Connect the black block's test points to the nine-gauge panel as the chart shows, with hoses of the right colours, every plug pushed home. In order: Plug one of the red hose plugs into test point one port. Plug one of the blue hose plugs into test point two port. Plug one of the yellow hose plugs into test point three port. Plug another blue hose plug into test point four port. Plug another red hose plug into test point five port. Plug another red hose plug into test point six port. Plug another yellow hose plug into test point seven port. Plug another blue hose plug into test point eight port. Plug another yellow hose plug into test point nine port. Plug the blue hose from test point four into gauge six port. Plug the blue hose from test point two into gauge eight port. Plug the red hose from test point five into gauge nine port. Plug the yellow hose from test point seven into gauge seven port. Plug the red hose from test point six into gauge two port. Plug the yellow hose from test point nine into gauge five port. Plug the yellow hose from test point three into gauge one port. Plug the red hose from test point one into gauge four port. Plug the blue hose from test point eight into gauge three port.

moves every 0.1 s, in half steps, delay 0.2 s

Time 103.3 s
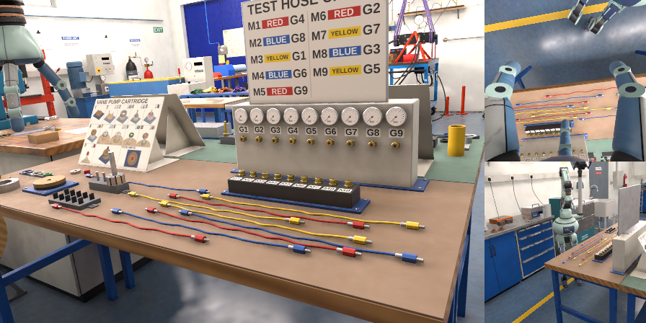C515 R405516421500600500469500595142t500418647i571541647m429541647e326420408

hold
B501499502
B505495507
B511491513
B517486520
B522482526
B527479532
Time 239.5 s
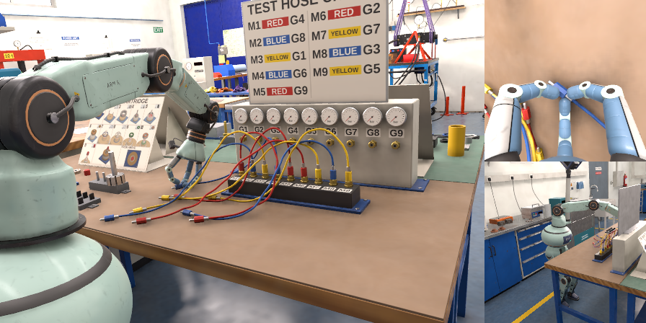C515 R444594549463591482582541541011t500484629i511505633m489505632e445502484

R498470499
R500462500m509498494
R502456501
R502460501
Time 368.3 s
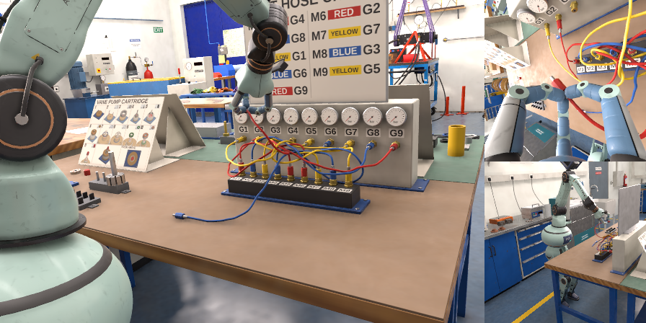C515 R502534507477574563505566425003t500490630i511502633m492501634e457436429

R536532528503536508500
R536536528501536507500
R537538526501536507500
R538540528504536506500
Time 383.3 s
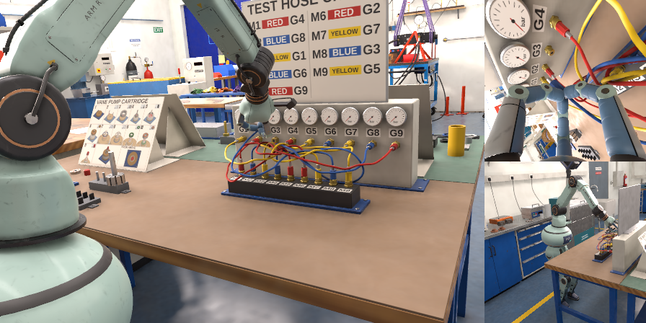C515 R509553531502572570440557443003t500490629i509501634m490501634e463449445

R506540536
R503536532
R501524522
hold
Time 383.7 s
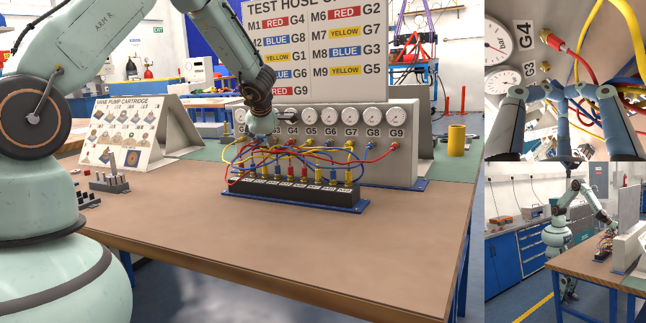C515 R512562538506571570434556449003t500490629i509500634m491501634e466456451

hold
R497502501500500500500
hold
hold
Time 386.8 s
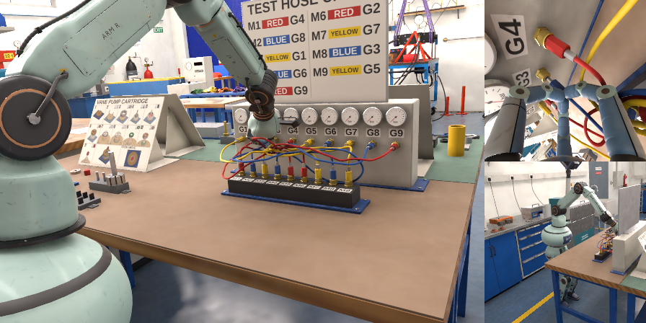C515 R513565544504574567433552447002t500491629i509501635m491501634e467461454

hold
R501500503
R502502505
R503502508
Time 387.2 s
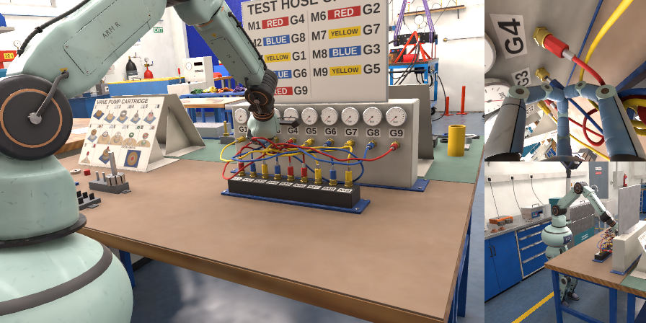C515 R513565543504574567434552446002t500490630i509500634m491501634e467460454

R503500508
hold
hold
R499502502
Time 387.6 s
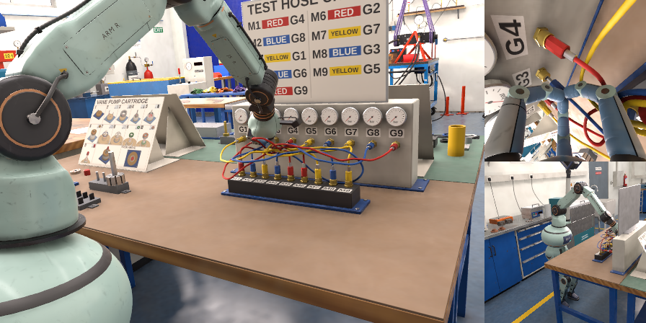C515 R513565543504574567433552446002t500491630i509501635m491501634e467461454

R497502497
R497500497
hold
R501498503
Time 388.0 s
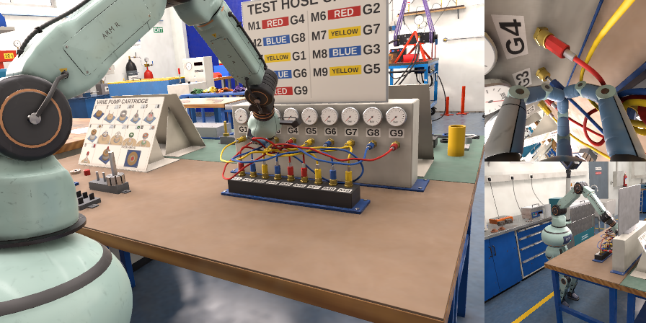C515 R513565543504574567433552446002t500490630i509500635m491501634e467460454

R504500506
R506500507
R506500507
R506500507500500500500
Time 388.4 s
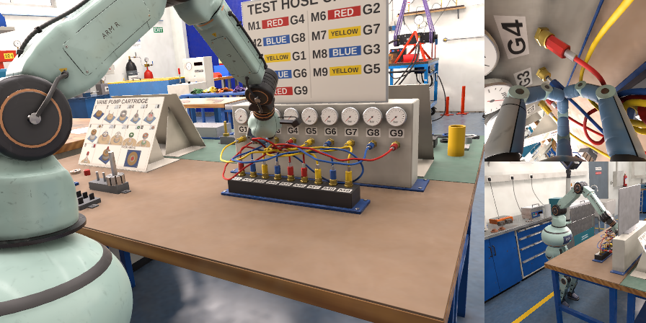C515 R513565543504574567433552446002t500490630i509501635m491501634e467460454

hold
hold
R499500502
R496502498
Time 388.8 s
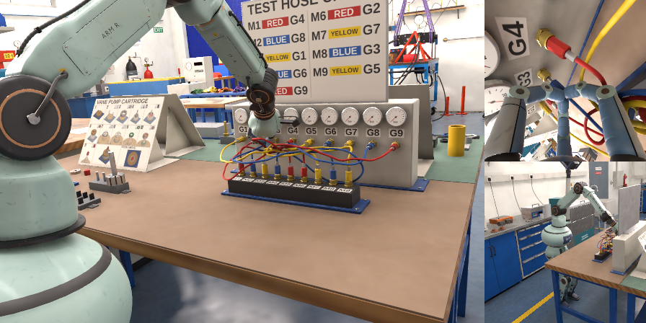C515 R514565543504574567433552446002t500491630i509501635m491501634e467461454

R497502497m515496490
R502500496
R503500499
R505500504
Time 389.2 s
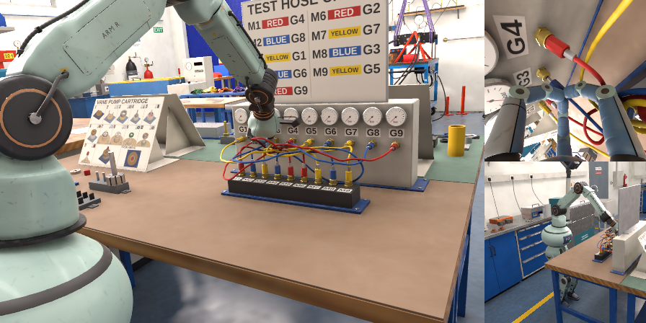C515 R513565543504574567433552446002t500490630i509501635m491501634e467460453

R505500509
R505500509
hold
hold
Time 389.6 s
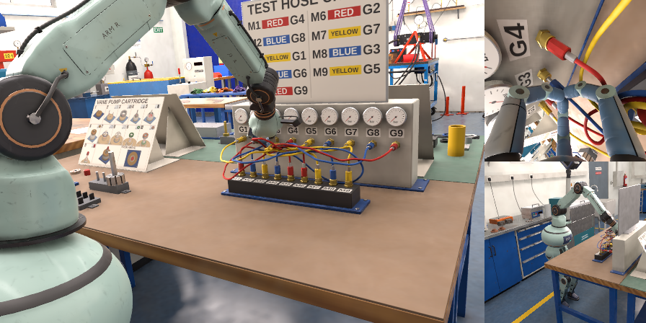C515 R514564543504574567433552446002t500490630i509501635m491501634e467461454

hold
R505502509
R509502515
R510500516
R511500518
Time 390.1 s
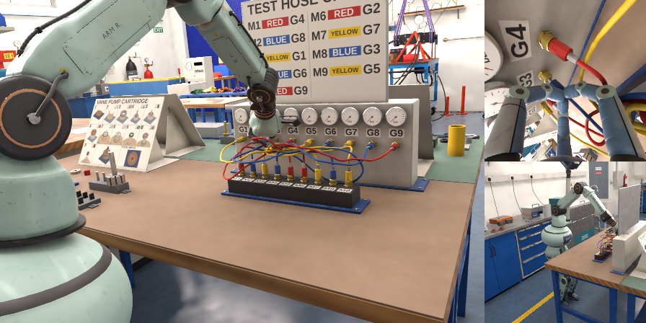C515 R515564544504574567433552446002t500491630i509501635m491501634e468462454

R513500519
R514502522
hold
R509502515
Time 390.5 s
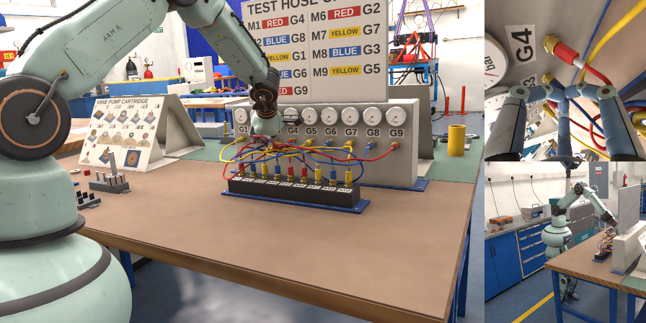C515 R516564546503574567433551446002t500491629i509503635m491503635e468463455

R503504508
R498504499
R498504499
hold
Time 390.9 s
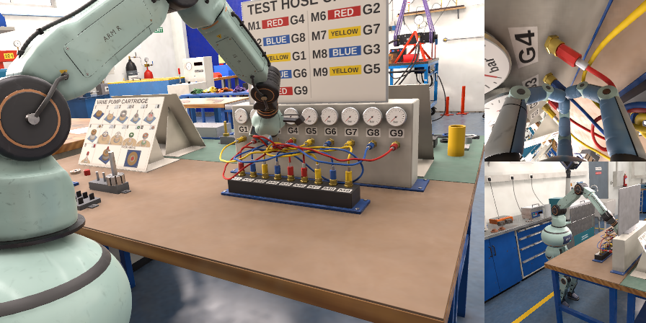C515 R516564546504574567433552446002t500492629i509502635m491503635e468462455

hold
Rt500501500i487496491m513496491
Rt500497501i495500495m505501495
Rt500493502i504506497m496506497
Rt500491503i507507498m493507498
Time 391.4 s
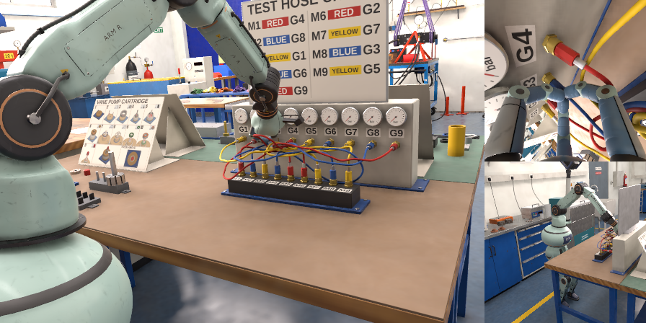C515 R516564546504574567433552446003t500490630i509501635m491501634e468462455

Rt500491503i507508499m493508499
Rt500493504i507508501
Rt500498501m498502500
Rt500501500i504506500
